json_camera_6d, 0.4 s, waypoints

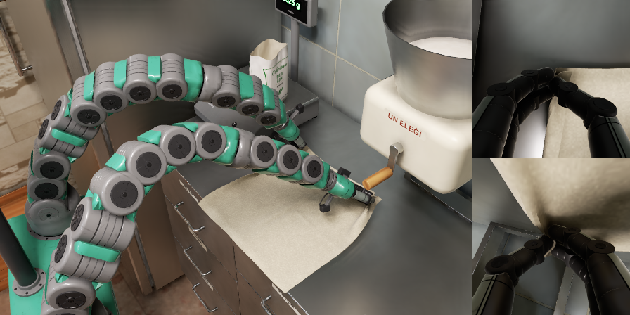R 363 113 1358, 81 34 47, -38 -30 87, 0, tips 0 -6 147, 12 5 148, -12 6 148. L 197 -44 1547, 47 40 79, 57 54 -62, 0, tips 0 6 147, 12 -5 148, -12 -4 148. Camera 1966, -6 -75 -66
{"right": {"position": [0.363, 0.113, 1.358], "rotation": [-0.442, 0.890, 0.111, -0.383, -0.298, 0.874], "gripper": 0.000, "thumb": [0.000, -0.006, 0.147], "index": [0.012, 0.005, 0.148], "middle": [-0.012, 0.006, 0.148]}, "left": {"position": [0.197, -0.044, 1.547], "rotation": [0.671, -0.741, -0.021, 0.575, 0.538, -0.617], "gripper": 0.000, "thumb": [0.000, 0.006, 0.147], "index": [0.012, -0.005, 0.148], "middle": [-0.012, -0.004, 0.148]}}

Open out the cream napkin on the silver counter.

{"right": {"position": [0.383, 0.127, 1.383], "rotation": [-0.452, 0.886, 0.102, -0.393, -0.301, 0.869], "gripper": 0.000, "thumb": [0.000, 0.004, 0.142], "index": [0.012, -0.005, 0.145], "middle": [-0.012, -0.003, 0.144]}, "left": {"position": [0.213, -0.032, 1.577], "rotation": [0.666, -0.745, -0.027, 0.575, 0.537, -0.617], "gripper": 0.001, "thumb": [0.000, -0.004, 0.142], "index": [0.012, 0.003, 0.144], "middle": [-0.012, 0.004, 0.144]}}
